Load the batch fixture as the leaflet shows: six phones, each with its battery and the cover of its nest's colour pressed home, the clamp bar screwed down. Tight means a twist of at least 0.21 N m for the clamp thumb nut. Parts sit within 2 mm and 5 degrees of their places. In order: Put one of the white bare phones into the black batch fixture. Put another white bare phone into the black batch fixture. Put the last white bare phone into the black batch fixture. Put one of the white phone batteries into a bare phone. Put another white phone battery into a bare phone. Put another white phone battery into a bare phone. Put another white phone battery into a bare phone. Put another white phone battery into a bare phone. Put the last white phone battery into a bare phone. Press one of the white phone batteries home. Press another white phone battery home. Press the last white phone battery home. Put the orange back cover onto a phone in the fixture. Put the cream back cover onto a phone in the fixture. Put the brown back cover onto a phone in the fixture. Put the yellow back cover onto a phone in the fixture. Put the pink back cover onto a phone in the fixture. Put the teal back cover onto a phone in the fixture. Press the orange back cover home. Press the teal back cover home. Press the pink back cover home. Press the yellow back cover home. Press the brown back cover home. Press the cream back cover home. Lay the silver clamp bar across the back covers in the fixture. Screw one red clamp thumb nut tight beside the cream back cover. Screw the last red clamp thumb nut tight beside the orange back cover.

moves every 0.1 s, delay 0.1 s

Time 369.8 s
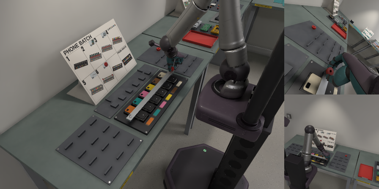C542 R542673500501600500556500583018t516529624i525562626m505562625r490543556l478542551e569546451

R500501499500525500500
R500501499500525500500
R500501499500525500500
R500501500500525500500t504529488
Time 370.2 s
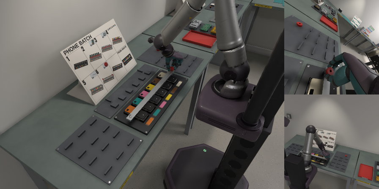C542 R542673500501600500577499564018t516529624i525562626m505562625r490543556l478542551e565548453

R500501499499525500500
R500500499499525500500
R500500500499525501500
R500500500500524501500
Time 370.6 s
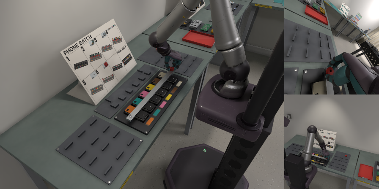C542 R542673500501600500592499540018t517530624i525563626m505562625r490543556l478542551e561551457

R500500500500520500500
R500500499500516500500t502529488i495480492
hold
hold
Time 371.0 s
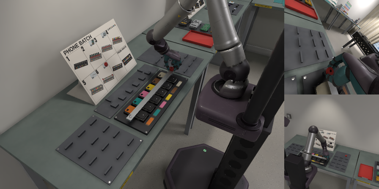C542 R542673500501600500598499518018t516530624i524563626m505562625r490543556l478542551e559553460

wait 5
Rt500515496i499490497m500494498
Rt500499500i500499500m500499500
Rt500498500i500502500m500502500
Rt500496500i499504500m500504500
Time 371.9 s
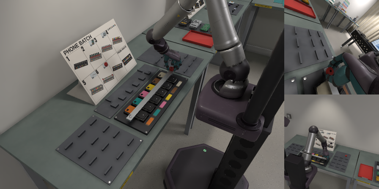C542 R542673500501600500599500516021t517528624i524564626m505563626r490543556l478542551e559553460

R500501499500500500500t499491500i500510500m500510500r500499502l500499501
R501500500t499486500i500515499m501517499r500500504l501497503
Rt499489500i500513499m501512500r500499504l500499504
Rt499495500i500505499l500499503
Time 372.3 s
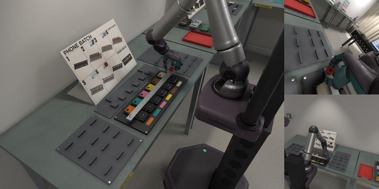C542 R542673500501600499599499516045t516517624i524578626m506577625r490543559l478540553e559553460

Rr500497504l500501504
Rr500498504l501499504
Rr500499505l501499504
Rr500500502
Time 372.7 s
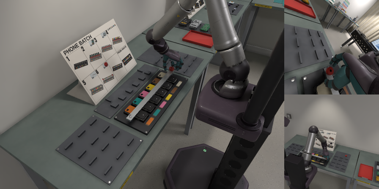C542 R542673500501600500599499516051t515514624i523580625m506580625r490540564l479539558e559553460

Rr500500501
hold
hold
hold
R501500500
R502501501
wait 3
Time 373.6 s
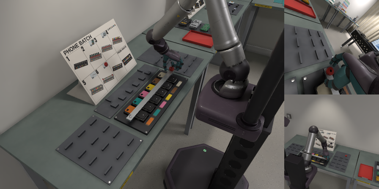C542 R542673500501600500599499516051t515514624i523580625m506580625r490540566l479539559e559553460

hold
R500498500500495500500
R500497499500490500500
R500496499500482500500
R501496499500475501500
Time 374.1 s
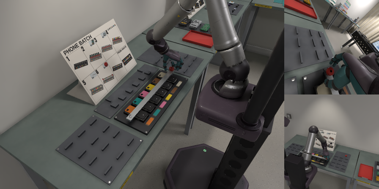C542 R542673500501600499598499520051t515514624i523580625m506580625r490540566l479539559e559553460

R502496500500466500500
R502496500500460500500
R502498499500456500500
R501499499500455500500
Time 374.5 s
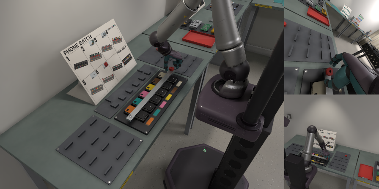C542 R542672500501600499586500551051t515514624i524580625m506580625r490540566l479539559e564550456

R501500499500454500500
R501499500500454500500
R501499500500454501500
R501498500500455501500
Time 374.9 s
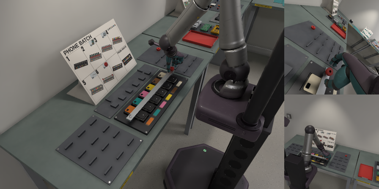C542 R542672500501600500549500587051t515514624i524580625m506580625r490540566l479539559e571546451

R501499500500455501500
R501499499501455500500
R501500499500458500500
R502500499500462500500e520497499
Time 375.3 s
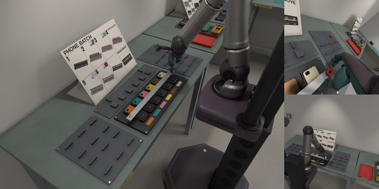C542 R542672501501600500499500600051t515514624i524580625m506580625r490540566l479539559e579543447

R502499499500466500500
R502499499500469500500e523499510
R501499499500472500500
R501500499500474500500
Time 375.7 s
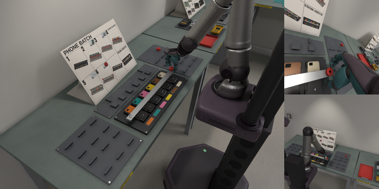C542 R542672500501600501459500591051t515514624i524580625m506580625r490540566l479539559e585542447

R501500500500475501500
R501500500500475501500
R501499501500476501500
R500499501500475500500
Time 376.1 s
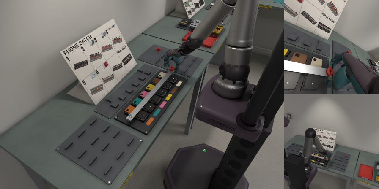C542 R542672500501600500435500576051t515514624i524580625m506580625r490540566l479539559e593543453

R500499500500473500500
R500499500500469500500
R501499501500466501500
R501498502500461501500
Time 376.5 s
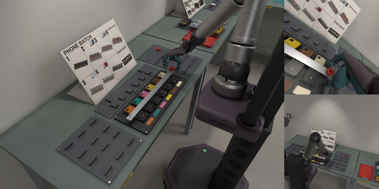C542 R542672500501600500415501553051t515514624i524580625m506580625r490540566l479539559e609547464

R501498502500458501500
R501498502500456501500
R501499501500455501500
R501499501500454501500
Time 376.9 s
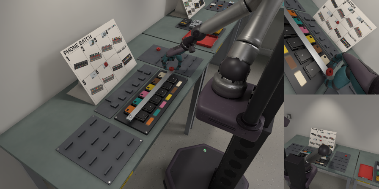C542 R542672500501600500400501509050t515514624i524580625m506580625r490540566l479539559e636565480

R500500500500454501500
R500500499500454500500
R499500499500454500500
R499500498500454499500
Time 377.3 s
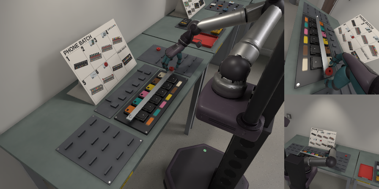C542 R542671501499600501409500459050t515514624i524580625m506580625r490540566l479539559e646588493

R499500498499454499500
R499500498499454499500
R500500498499454500500
R500500498500454500500
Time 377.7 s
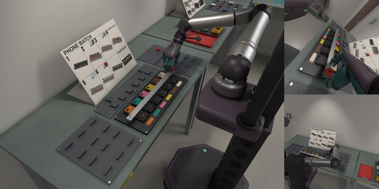C542 R542672500499600500442500419050t515514624i524580625m506580625r490540566l479539559e638599504

R500499499500454500500
R500499499500454499500e459511520
R500499499500454499500
R500500499501454499500
